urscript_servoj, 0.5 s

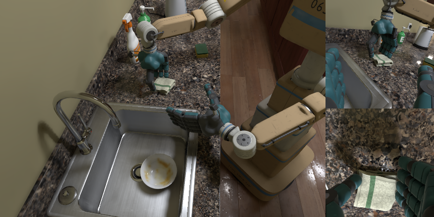R joints 36 33 60 -149 99 -46, 583 -457 909, -2 2 -100, -77 -64 0, 74, tips 0 -52 181, 43 48 184, 14 48 184, -14 48 184, -43 48 184. L joints 45 -5 33 89 -74 -1, 592 -169 991, 0 -99 -11, -97 -2 23, 156, tips 0 97 180, 43 -93 183, 14 -93 183, -14 -93 183, -43 -93 183. Torso joints 629. Camera 974 258 1650, -32 -56 -77, -81 58 -8
servoj([0.6257, 0.5824, 1.0438, -2.5930, 1.7354, -0.7976]) # right
rq_move(134) # right
set_thumb([0.000, -0.052, 0.181]) # right
set_index([0.043, 0.048, 0.184]) # right
set_middle([0.014, 0.048, 0.184]) # right
set_ring([-0.014, 0.048, 0.184]) # right
set_little([-0.043, 0.048, 0.184]) # right
servoj([0.7803, -0.0826, 0.5814, 1.5514, -1.2964, -0.0129]) # left
rq_move(0) # left
set_thumb([0.000, 0.097, 0.180]) # left
set_index([0.043, -0.093, 0.183]) # left
set_middle([0.014, -0.093, 0.183]) # left
set_ring([-0.014, -0.093, 0.183]) # left
set_little([-0.043, -0.093, 0.183]) # left
set_torso([0.629])

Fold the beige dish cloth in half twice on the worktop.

servoj([0.5183, 0.6521, 1.2543, -2.4813, 1.7513, -0.6027]) # right
rq_move(137) # right
set_thumb([0.000, -0.051, 0.181]) # right
set_index([0.043, 0.047, 0.183]) # right
set_middle([0.014, 0.047, 0.183]) # right
set_ring([-0.014, 0.047, 0.184]) # right
set_little([-0.043, 0.047, 0.184]) # right
servoj([0.7785, -0.0817, 0.5844, 1.5511, -1.2969, -0.0121]) # left
